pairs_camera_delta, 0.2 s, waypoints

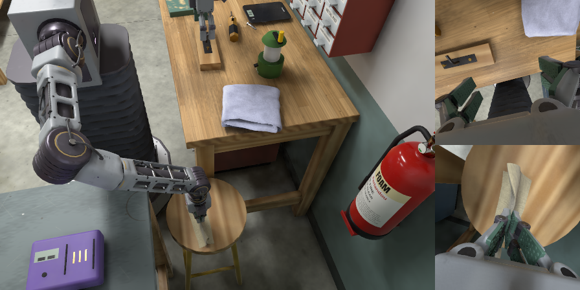R -68 258 1180, -1 62 79, 95 -23 20, 3. L -48 -416 1150, -1 61 79, 21 78 -59, 112. Camera 1798, 1 -61 -79

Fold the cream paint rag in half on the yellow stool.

R: position x=-20 y=-16 z=-24 rotation rx=+0.0 ry=-1.0 rz=+0.7 grip=+2 | L: position x=+0 y=+0 z=+0 rotation rx=+0.0 ry=+0.1 rz=+0.0
